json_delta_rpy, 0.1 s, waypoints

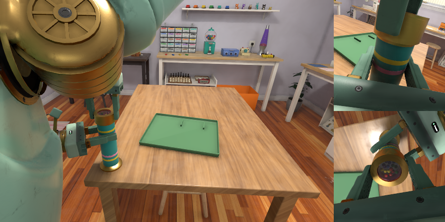R 337 -253 939, 0 1 -100, 33 95 1, 57. L 338 -264 876, 9 -100 0, -100 -9 0, 48. Camera -165 -269 1192, 84 -29 -45, -32 -95 2

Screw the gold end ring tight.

{"right": {"position": {"x": 0.3, "y": -0.4, "z": 0.6}, "rotation": {"roll": -0.1, "pitch": 0.2, "yaw": -28.0}, "grip": 0.50}, "left": {"position": {"x": 0.2, "y": -0.3, "z": -0.1}, "rotation": {"roll": 0.4, "pitch": 0.4, "yaw": -0.1}, "grip": 0.39}}
